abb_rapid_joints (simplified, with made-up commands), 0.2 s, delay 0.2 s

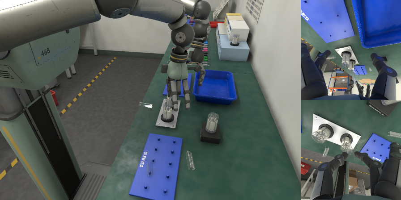R joints 107 -20 -115 67 -73 32 -125, 480 136 141, -10 -9 -99, 50 -87 2, 15, tips 0 -17 145, 23 96 135, 0 16 147, -23 95 136. L joints 102 54 -118 83 -70 31 -84, 529 345 106, -15 -34 -93, 92 -39 0, 105, tips 0 62 145, 23 -102 129, 0 -61 147, -23 -102 129. Torso joints 733. Base. Camera 560 -491 568, -21 79 -58, 97 24 -3
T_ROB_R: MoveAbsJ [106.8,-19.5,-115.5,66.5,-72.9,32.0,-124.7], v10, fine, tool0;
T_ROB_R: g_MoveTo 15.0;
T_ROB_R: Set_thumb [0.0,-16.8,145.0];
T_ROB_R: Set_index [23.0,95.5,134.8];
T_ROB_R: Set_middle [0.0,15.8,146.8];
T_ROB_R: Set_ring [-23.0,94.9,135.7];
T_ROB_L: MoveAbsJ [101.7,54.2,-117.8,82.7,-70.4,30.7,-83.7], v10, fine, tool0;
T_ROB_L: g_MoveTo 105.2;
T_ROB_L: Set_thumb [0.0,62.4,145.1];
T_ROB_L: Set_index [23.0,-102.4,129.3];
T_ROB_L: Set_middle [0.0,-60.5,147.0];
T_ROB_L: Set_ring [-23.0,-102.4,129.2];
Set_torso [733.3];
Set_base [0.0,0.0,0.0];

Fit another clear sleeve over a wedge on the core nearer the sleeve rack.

T_ROB_R: MoveAbsJ [106.0,-19.7,-115.8,66.6,-72.4,31.3,-124.3], v30, fine, tool0;
T_ROB_R: g_MoveTo 0.1;
T_ROB_R: Set_thumb [0.0,-14.7,144.2];
T_ROB_R: Set_index [23.0,96.1,134.3];
T_ROB_R: Set_middle [0.0,12.0,146.4];
T_ROB_R: Set_ring [-23.0,98.6,132.2];
T_ROB_L: g_MoveTo 106.0;
T_ROB_L: Set_thumb [0.0,62.8,145.0];
T_ROB_L: Set_index [23.0,-102.3,129.4];
T_ROB_L: Set_middle [0.0,-61.3,146.9];
T_ROB_L: Set_ring [-23.0,-102.3,129.3];
Set_base [0.0,-0.2,0.0];
